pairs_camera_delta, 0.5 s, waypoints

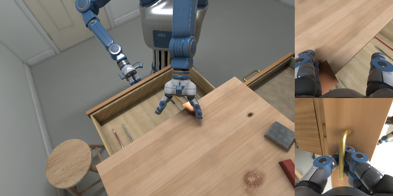R -50 -60 820, 53 83 -17, 7 -25 -97, 0, tips 0 -9 114, 16 1 116, -16 1 116. L 112 46 588, -2 97 24, -98 -6 18, 115, tips 0 72 116, 15 -71 117, -14 -71 117. Camera 705, -11 -52 -85

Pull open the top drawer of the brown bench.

R: position x=-2 y=-3 z=-1 rotation rx=+0.2 ry=-0.1 rz=-0.2 thumb thumb_x=+0 thumb_y=+20 thumb_z=-16 index index_x=-2 index_y=-11 index_z=-8 middle middle_x=+1 middle_y=-13 middle_z=-9 | L: position x=-2 y=-4 z=-3 rotation rx=+0.2 ry=-0.4 rz=+0.0 thumb thumb_x=+0 thumb_y=+0 thumb_z=+0 middle middle_x=-5 middle_y=+3 middle_z=+1
